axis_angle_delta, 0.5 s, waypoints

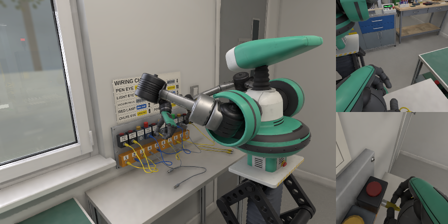R 590 -169 196, 36 14 -92, -1 -99 -15, 2, tips 18 34 107, 18 57 108, 7 45 63, -10 43 56, -22 41 51. L 373 251 279, 7 53 -84, 100 1 9, 13, tips 18 -27 106, 17 -67 107, 7 -43 74, -10 -40 66, -21 -39 59. Base. Camera -371 810 666, 74 -61 -27, -65 -76 -5

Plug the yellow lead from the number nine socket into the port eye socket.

right position: 0.3 -0.1 0.0; rotation: 0.26 -0.95 -0.14 0.1; gripper: 0.0; thumb: 0.0 0.5 -0.3; index: 0.1 -0.5 -0.3; middle: 0.0 0.0 0.0; ring: 0.0 0.0 0.0; little: 0.1 0.0 0.0
left position: 0.0 0.0 0.0; gripper: 1.3; thumb: 0.0 0.0 0.0; index: 0.0 0.0 0.1; middle: 0.0 -0.1 -0.1; ring: 0.0 0.0 0.0; little: -0.1 -0.1 -0.1
base: 0.0 0.0 0.0
